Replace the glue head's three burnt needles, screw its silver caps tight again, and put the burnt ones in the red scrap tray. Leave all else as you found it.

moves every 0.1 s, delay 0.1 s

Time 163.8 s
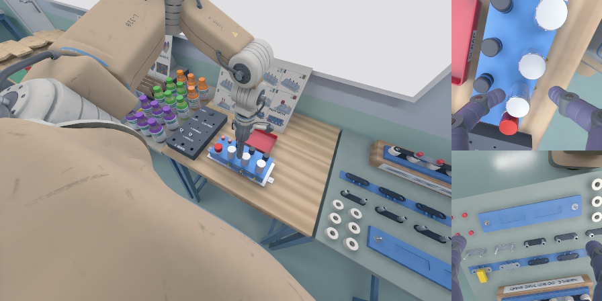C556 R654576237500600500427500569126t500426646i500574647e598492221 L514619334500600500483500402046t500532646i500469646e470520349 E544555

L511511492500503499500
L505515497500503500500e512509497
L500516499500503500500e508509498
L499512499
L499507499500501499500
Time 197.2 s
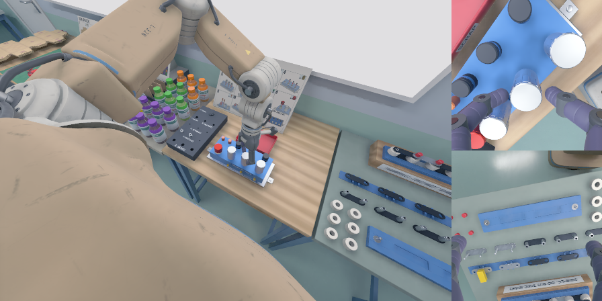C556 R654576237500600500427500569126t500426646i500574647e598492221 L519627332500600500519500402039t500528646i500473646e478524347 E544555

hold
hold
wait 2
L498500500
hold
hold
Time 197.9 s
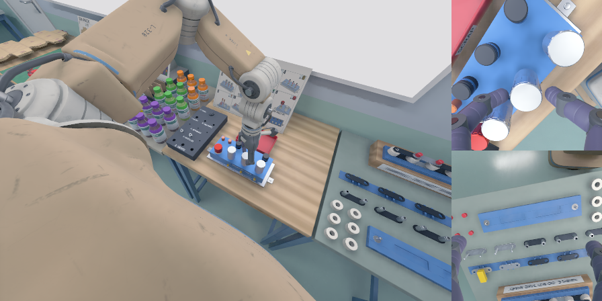C556 R654577237500600500427500569126t500426646i500574647e598492221 L519627332500600500517500401039t500528646i500473646e478524347 E544555

hold
Lt500496500i500504500
hold
Lt500496500i500504500
Lt500496500i500504500
Lt500501500i500501500
Lt500487496i500520493
Lt500474488i500538480
Lt500464480i500549467
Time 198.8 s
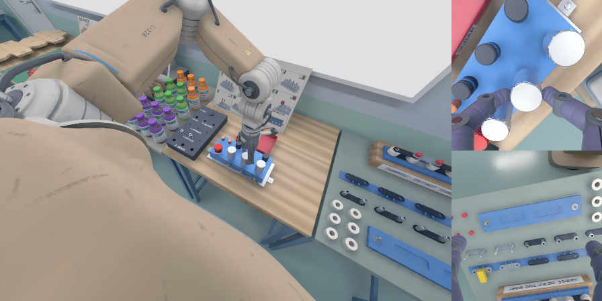C556 R654577237500600500427500569126t500426646i500574647e598492221 L519627332500600500517500401029t500523646i500478646e478524347 E544555

Li500548469
Li500548468
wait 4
L499497499
hold
hold
L499497499500490500500
L499497499500478500500
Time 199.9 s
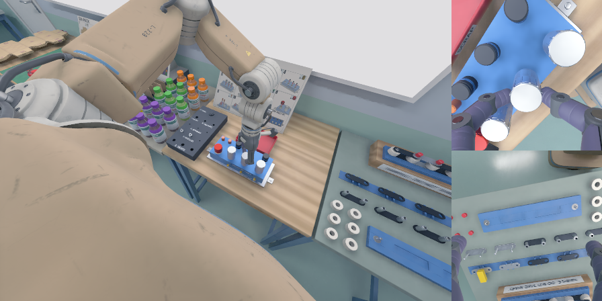C556 R654577237500600500427500569126t500426646i500574647e598492221 L519627332500600500517500401026t500521645i500479645e478524347 E544555

L499496499500467499500
L499496499500462499500
L499496499500456500500
L499496499500453500500
L499496499500449500500
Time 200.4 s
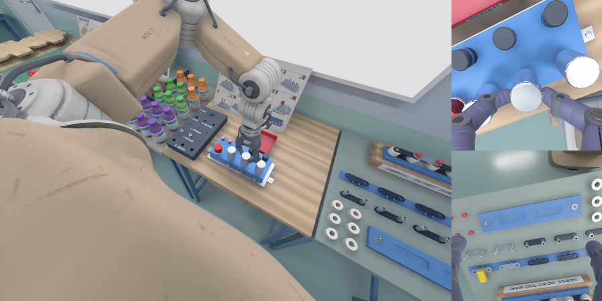C556 R654576237500600500427500569126t500426646i500574647e598492221 L519627331500600500568500426026t500521645i500479645e477526348 E544555

L499496499500446500500e499504501
L499495499500445500500
L499495499500445500500
L500495500500448500500
L500495500500449500500
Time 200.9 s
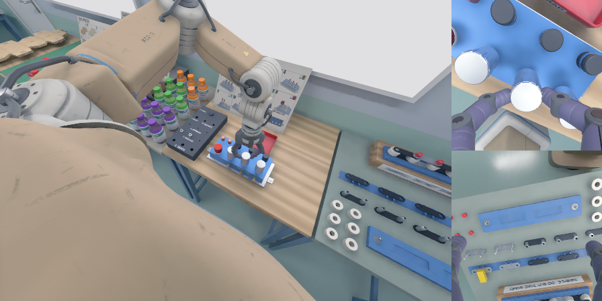C556 R654576237500600500427500569126t500426646i500574647e598492221 L518627332500600500600500510026t500521645i500479645e476530349 E544555

L499495500501454500500
L499498499500458500500
L500499500500464500500e500502501
L499499500500471500500
L498499499500483500500
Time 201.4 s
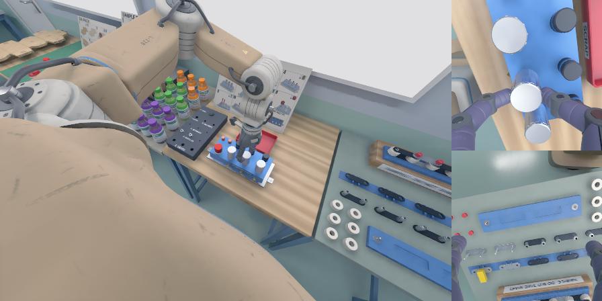C556 R654576237500600500427500569126t500426646i500574647e598492221 L519626332500600500563500577025t500521644i500479645e475532350 E544555

L498499499500493500500
hold
hold
L499498499
hold
L499495499
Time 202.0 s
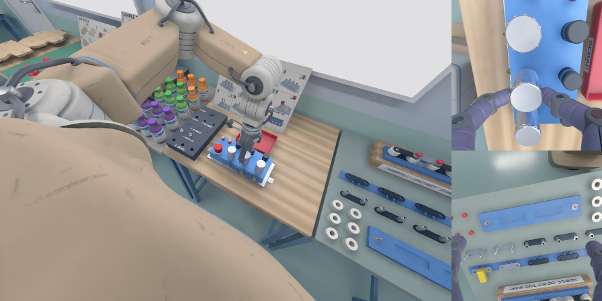C556 R654576237500600500427500569126t500426646i500574647e598492221 L519626332500600500550500586025t500521644i500479645e474532350 E544555

L499489499
L499484499e501483498
L499480499e500479498
L499478499e499482498
L499476499e498482498
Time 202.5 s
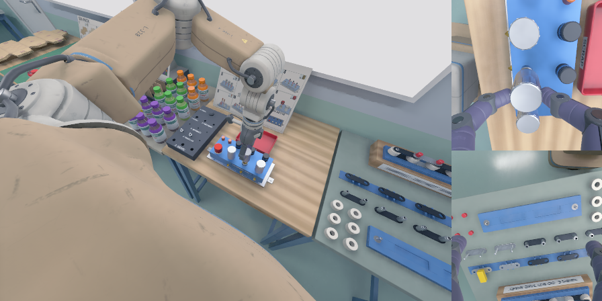C556 R654576237500600500427500569126t500426646i500574647e598492221 L519619332500600500550500586025t500521644i500479645e474527349 E544555

L498476502e498479497
L497477507e495479497
L496482514e492485499
L494491521
L492497528
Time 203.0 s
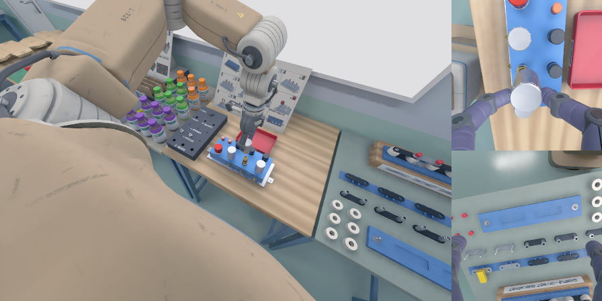C556 R654577237500600500427500569126t500426646i500574647e598493221 L518610336500600500550500586025t500521644i500479645e471518349 E544555

L491500531
L491500532
L490501531
L490502532
L490502532
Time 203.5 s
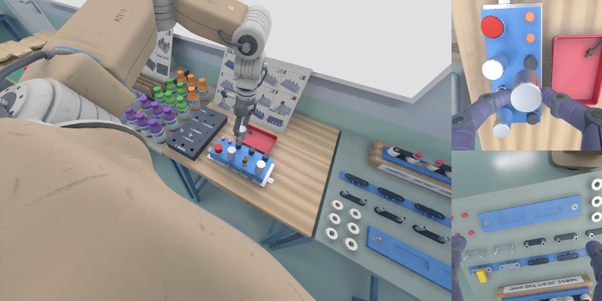C556 R654577237500600500427500569126t500426646i500574647e598492221 L513611352500600499550501586025t500521644i500479645e465519350 E544555

L491502533
L491502534
L491501534
L490500533
L491502531
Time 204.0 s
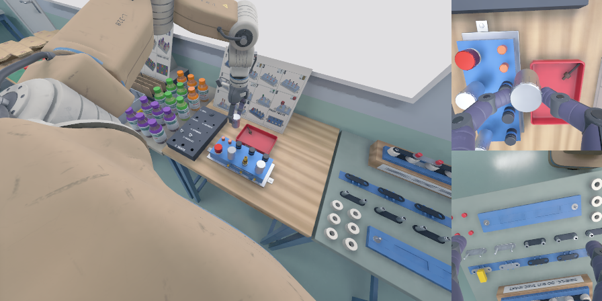C556 R654577237500600500427500569126t500426646i500574647e598492221 L509612370500600499550501586025t500521644i500479645e462521351 E544555

L491505530
L492510528
L494516523
L495522515e511523501
L497526508
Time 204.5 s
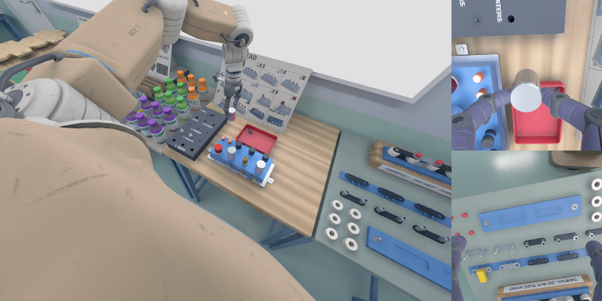C556 R654577237500600500427500569126t500426646i500574647e598492221 L505618384500600499550501586025t500521644i500479645e466525351 E544555

L498528503
L499527500
L500524498
L500523498
L500520499
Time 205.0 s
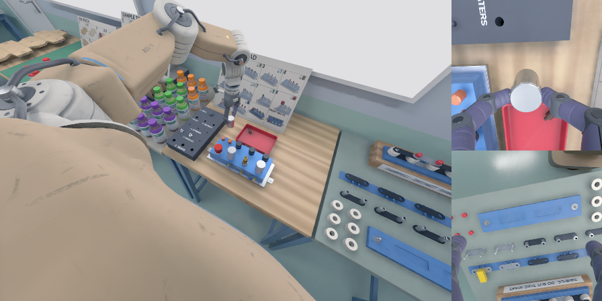C556 R654577237500600500427500569126t500426646i500574647e598492221 L505632386500600499550501586025t500521644i500479645e469536351 E544555

L499519499
L499516499
L499512498
L499508498
L499505498t500467483
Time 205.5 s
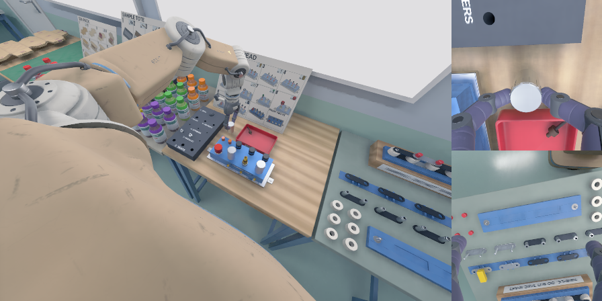C556 R654577237500600500427500569126t500426646i500574647e598492221 L505641386500600500550500586025t500521644i500479645e472543350 E544555

L500503498
hold
hold
hold
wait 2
L498498497
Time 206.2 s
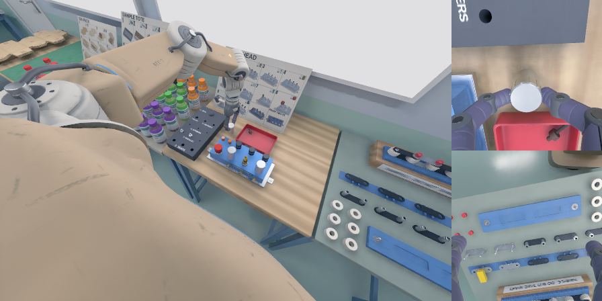C556 R654577237500600500427500569126t500426646i500574647e598492221 L505643386500600500550500586025t500521644i500479645e473544350 E544555

hold
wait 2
Lt500482493i500528488
Lt500499500i500501500
Lt500502500i500498500
Lt500504500i500497500
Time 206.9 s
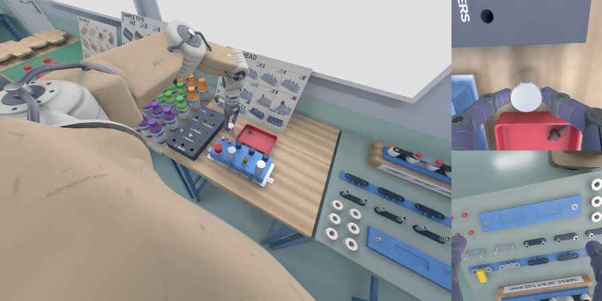C556 R654577237500600500427500569126t500426646i500574647e598492221 L505643386500600500550500586027t500522645i500478646e472544350 E544555

Lt500506500i500495500
Lt500507500i500494500
Lt500504501
hold
L499498498
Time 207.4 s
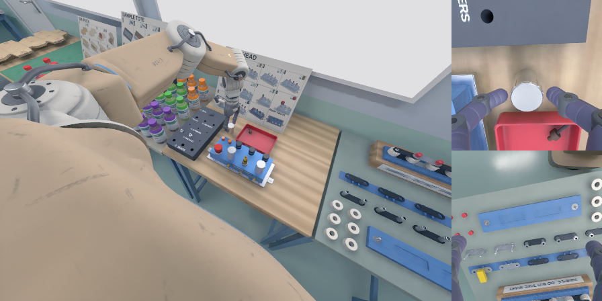C556 R654577237500600500427500569126t500426646i500574647e598492221 L505643386500600500550500586042t500530645i500471646e472544350 E544555

hold
L499496498
L499494498
L499491498
L499489499
L499486499
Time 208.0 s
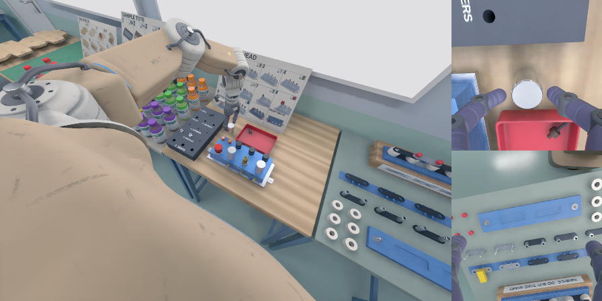C556 R654577237500600500427500569126t500426646i500574647e598492221 L505642386500600500550500586043t500530646i500470646e472543350 E544555

L498485498
L498487498
L499493497
hold
L499498498
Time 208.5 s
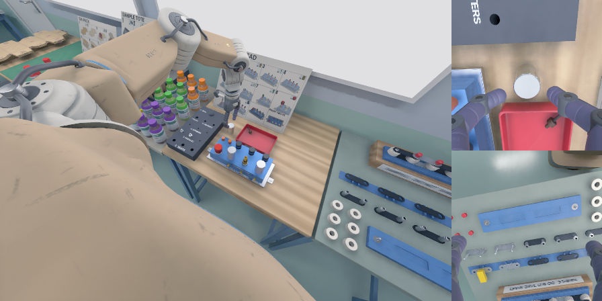C556 R654577237500600500427500569126t500426646i500574647e598492221 L505636386500600500550500586044t500530646i500470646e470539351 E544555

hold
L498494498t500495500i500504500
L498487498
L499480498t500495500i500504500
L499476498t500495500i500504500
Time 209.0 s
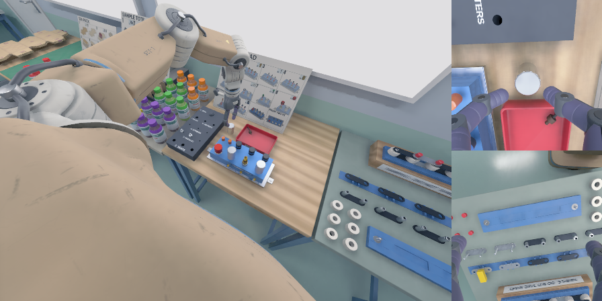C556 R654577237500600500427500569126t500426646i500574647e598492221 L505633385500600500550500586036t500526646i500473646e469538351 E544555

L499472495i500504500
L500470491i500504500
L502472484t500497499i500503499
L504476476t500489496i500515495
L506482468t500497499i500504499
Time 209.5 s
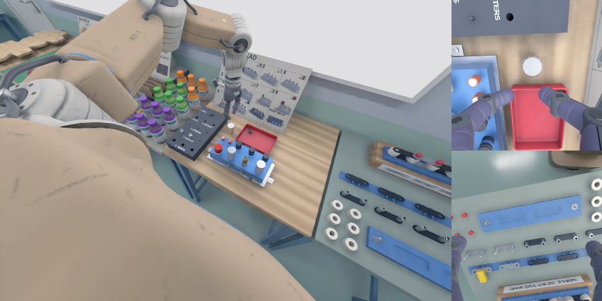C556 R654577237500600500427500569126t500426646i500574647e598492221 L506620381500600500550500586024t500520645i500479645e465529352 E544555

L507489463t500493498i500512497
L508494460t500507502i500493503
L509496460t500507502i500493503
L510497459
L511498459e511494497
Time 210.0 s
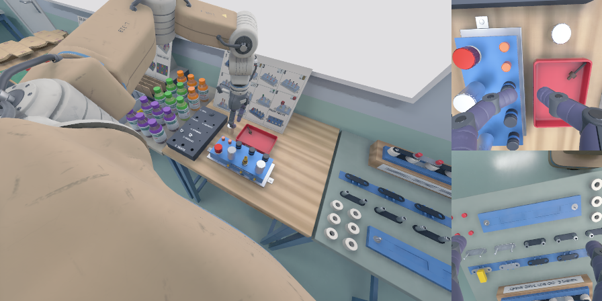C556 R654577237500600500427500569126t500426646i500574647e598492221 L510616363500600501550499586023t500520645i500481646e461526352 E544555

L510499458e514493496
L509498458e515495496
L509498459
L509498462
L507503466
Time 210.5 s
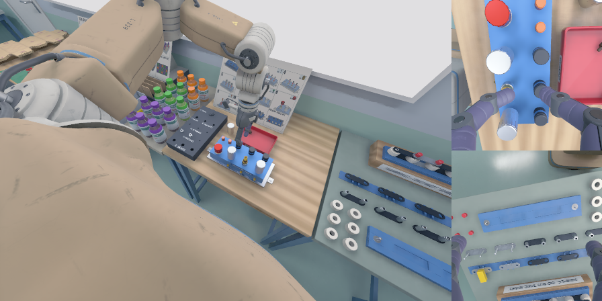C556 R654577237500600500427500569126t500426646i500574647e598492221 L516616343500600501550500586025t500522646i500479646e467524351 E544555

L506509470
L504517478
L502521489
L500523496
L499522498
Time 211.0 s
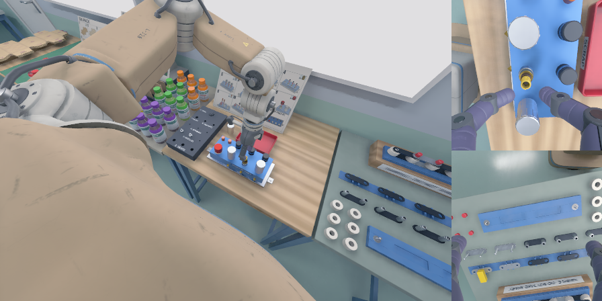C556 R654577237500600500427500569126t500426646i500574647e598492221 L519623332499600500550500586025t500522646i500479646e475528349 E544555

L498516499
hold
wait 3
L499499500
hold
L499500500
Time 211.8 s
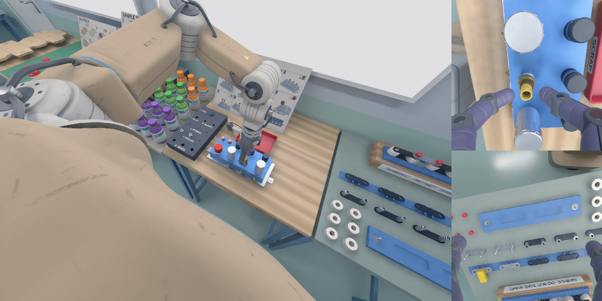C556 R654577237500600500427500569126t500426646i500574647e598492221 L519629332500600500550500586025t500522646i500479646e476533349 E544555

L499499500
hold
hold
Lt500496500i500505500
L498499499
Lt500496500i500505500
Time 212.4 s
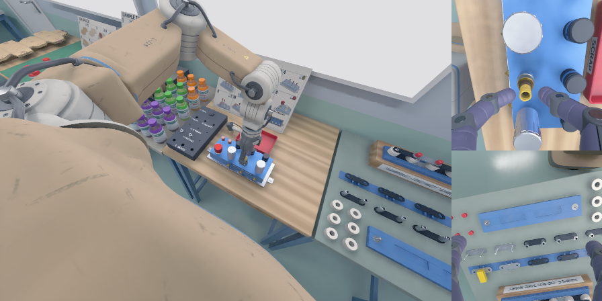C556 R654577237500600500427500569126t500426646i500574647e598492221 L519629332500600500550500586019t500519646i500483647e476533349 E544555

L498499499t500496500i500505500
Lt500496500i500505500
Lt500496500i500505500
Lt500498500i500502500
Lt500498499i500505498
Lt500495498i500510496
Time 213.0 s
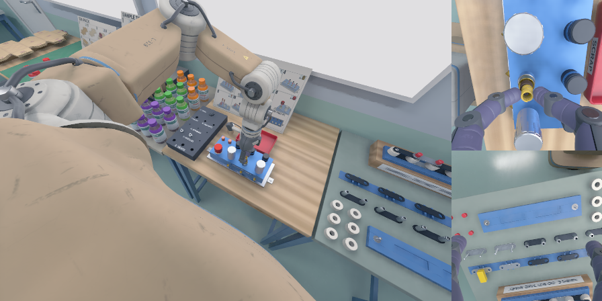C556 R654577237500600500427500569126t500426646i500574647e598492221 L519629332500600500550500586011t500514646i500487647e476533349 E544555

hold
Lt500493497i500510496
hold
hold
Lt500494498
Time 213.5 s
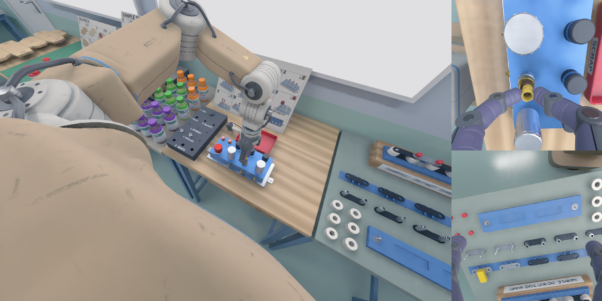C556 R654577237500600500427500569126t500426646i500574647e598492221 L519629332500600500550500586009t500514645i500488646e476533349 E544555

Lt500496499i500506498
Lt500497499i500504498
hold
hold
L499497499
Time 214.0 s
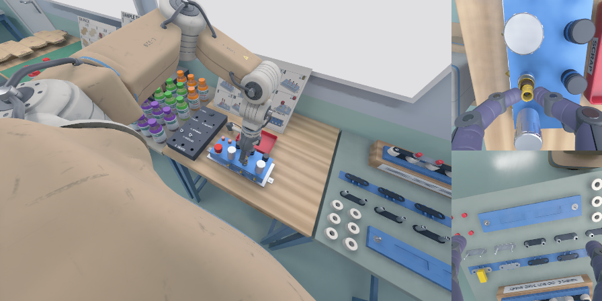C556 R654577237500600500427500569126t500426646i500574647e598492221 L519629332500600500550500586010t500514646i500488646e476533349 E544555

L498495499
L498493499
L499493499
L499492499
L499490499
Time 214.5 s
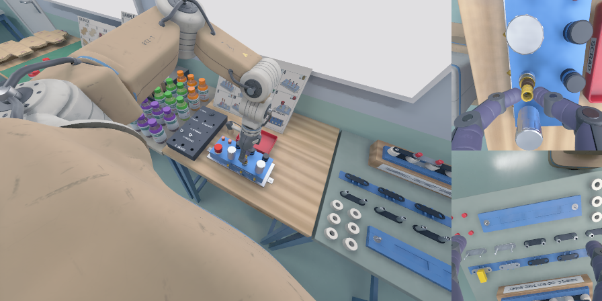C556 R654577237500600500427500569126t500426646i500574647e598492221 L518627332500600500550500586010t500514646i500488646e475532350 E544555

L499486500
L498482501
L495480504
L491481507e489486502
L485487514e483490504
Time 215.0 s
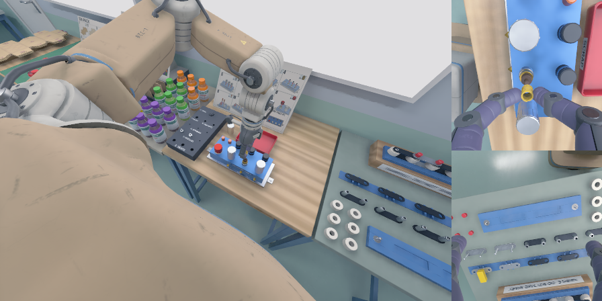C556 R654577237500600500427500569126t500426646i500574647e598492221 L518620333500600500550500586010t500514646i500488646e473527350 E544555

L480495520e478496505
L476500524e474501506
L474501526e472502506
L473501527e472501505
L472502528
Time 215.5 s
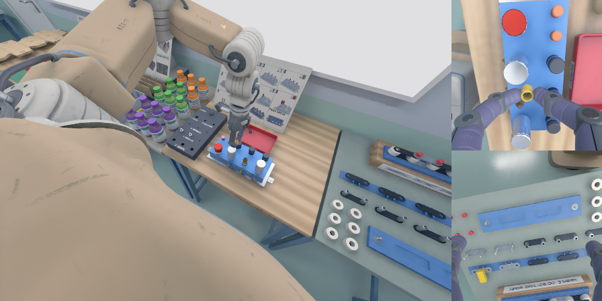C556 R654576237500600500427500569126t500426646i500574647e598492221 L508617343500600500550500586010t500514646i500488646e461525352 E544555

L473501529
L472501529
L472501529
L471501529
L471501529
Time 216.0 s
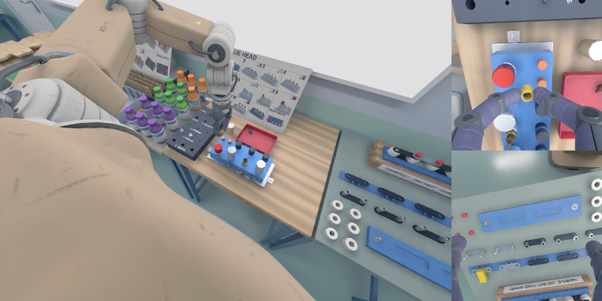C556 R654577237500600500427500569126t500426646i500574647e598492221 L494619358500600499550501586010t500514646i500488646e446527353 E544555

L472502528
L474504528
L478508525
L483514520
L487520513
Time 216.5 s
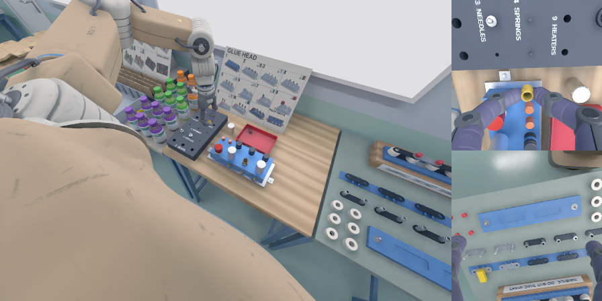C556 R654577237500600500427500569126t500426646i500574647e599492221 L481622372500600499550501586010t500514646i500488646e437529352 E544555

L492524506
L496524502t500496498i500506498
L498522499t500495498i500507498
L498518498i500508497
L499512498t500496499i500507498
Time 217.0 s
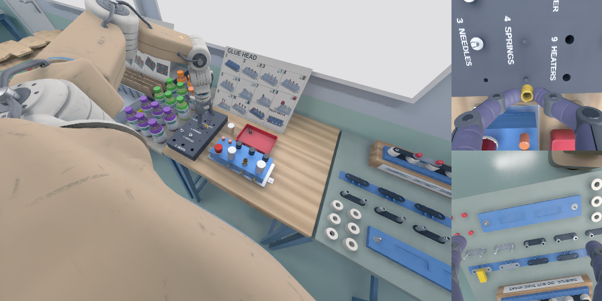C556 R654577237500600500427500569126t500426646i500574647e598492221 L477634376500600499550501586009t500514645i500488646e438535352 E544555

L500506499t500497500i500504499
L500503499t500497499
L500502499
Li500505498
hold
